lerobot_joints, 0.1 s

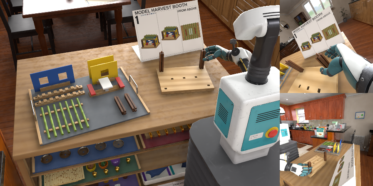R joints 30 15 83 55 -51 33, 666 -194 102, 32 85 -41, 94 -33 4, 51, tips 15 14 124, 21 80 125, 4 80 125, -13 80 122, -28 81 109. Torso joints 355. Base. Camera -654 576 1076, 74 -22 -64, -30 -95 -2
{"j1.pos": 30.3, "j2.pos": 14.7, "j3.pos": 83.1, "j4.pos": 54.9, "j5.pos": -50.6, "j6.pos": 33.2, "grip.pos": 53, "thumb_x.pos": 14.8, "thumb_y.pos": 14.1, "thumb_z.pos": 124.2, "index_x.pos": 20.9, "index_y.pos": 79.7, "index_z.pos": 125.2, "middle_x.pos": 3.6, "middle_y.pos": 79.5, "middle_z.pos": 125.4, "ring_x.pos": -12.5, "ring_y.pos": 79.5, "ring_z.pos": 121.7, "little_x.pos": -27.8, "little_y.pos": 81.4, "little_z.pos": 109.0, "t1.pos": 355.0, "forward.pos": 0.0, "left.pos": 0.0, "turn_left.pos": 0.0}

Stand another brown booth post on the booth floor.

{"j1.pos": 30.2, "j2.pos": 15.0, "j3.pos": 83.3, "j4.pos": 55.1, "j5.pos": -50.7, "j6.pos": 33.4, "grip.pos": 52, "thumb_x.pos": 14.6, "thumb_y.pos": 13.7, "thumb_z.pos": 124.2, "index_x.pos": 20.6, "index_y.pos": 79.6, "index_z.pos": 125.2, "middle_x.pos": 3.7, "middle_y.pos": 79.5, "middle_z.pos": 124.8, "ring_x.pos": -12.5, "ring_y.pos": 79.4, "ring_z.pos": 121.5, "little_x.pos": -27.7, "little_y.pos": 81.5, "little_z.pos": 109.0, "t1.pos": 355.0, "forward.pos": 0.0, "left.pos": 0.0, "turn_left.pos": 0.0}
